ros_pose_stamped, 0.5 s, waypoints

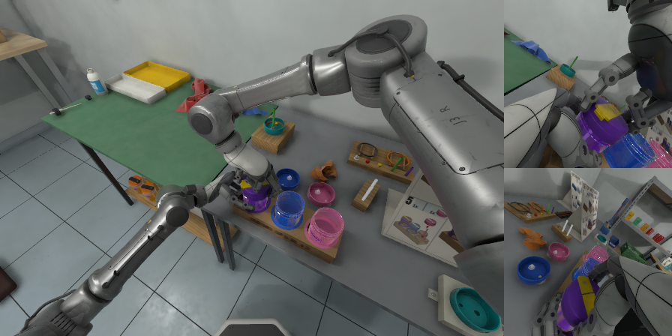R 496 -12 123, 1 -1 -100, -49 -87 1, 78, tips 11 3 134, 26 97 136, 8 97 135, -11 46 60. L 499 -8 75, -25 -92 -30, -96 26 0, 67, tips 12 -9 134, 26 -93 136, 7 -93 135, -11 -47 60. Base. Camera 134 2 607, 66 0 -75, 0 -100 0
right_pose: {position: {x: 0.4958, y: -0.0120, z: 0.1233}, orientation: {x: 0.968, y: -0.251, z: 0.008, w: 0.005}}
right_gripper: {position: 0.0776}
right_thumb: {thumb_x: 0.0108, thumb_y: 0.0029, thumb_z: 0.1337}
right_index: {index_x: 0.0262, index_y: 0.0967, index_z: 0.1358}
right_middle: {middle_x: 0.0077, middle_y: 0.0966, middle_z: 0.1351}
right_ring: {ring_x: -0.0107, ring_y: 0.0463, ring_z: 0.0601}
left_pose: {position: {x: 0.4986, y: -0.0083, z: 0.0746}, orientation: {x: 0.490, y: -0.639, z: 0.359, w: 0.473}}
left_gripper: {position: 0.0673}
left_thumb: {thumb_x: 0.0118, thumb_y: -0.0095, thumb_z: 0.1340}
left_index: {index_x: 0.0262, index_y: -0.0930, index_z: 0.1357}
left_middle: {middle_x: 0.0073, middle_y: -0.0930, middle_z: 0.1353}
left_ring: {ring_x: -0.0108, ring_y: -0.0469, ring_z: 0.0602}
base: {forward: 0.0000, left: 0.0000, turn_left: 0.000}

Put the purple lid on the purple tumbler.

right_pose: {position: {x: 0.4968, y: -0.0132, z: 0.1213}, orientation: {x: 0.730, y: -0.683, z: 0.009, w: 0.001}}
right_gripper: {position: 0.0624}
right_thumb: {thumb_x: 0.0088, thumb_y: 0.0192, thumb_z: 0.1337}
right_index: {index_x: 0.0253, index_y: 0.0909, index_z: 0.1356}
right_middle: {middle_x: 0.0077, middle_y: 0.0899, middle_z: 0.1348}
right_ring: {ring_x: -0.0107, ring_y: 0.0456, ring_z: 0.0602}
left_pose: {position: {x: 0.4984, y: -0.0076, z: 0.0749}, orientation: {x: 0.490, y: -0.638, z: 0.360, w: 0.472}}
left_gripper: {position: 0.0526}
left_thumb: {thumb_x: 0.0128, thumb_y: -0.0442, thumb_z: 0.1280}
left_index: {index_x: 0.0244, index_y: -0.0745, index_z: 0.1336}
left_middle: {middle_x: 0.0066, middle_y: -0.0737, middle_z: 0.1320}
left_ring: {ring_x: -0.0107, ring_y: -0.0462, ring_z: 0.0606}
base: {forward: 0.0001, left: 0.0000, turn_left: 0.000}
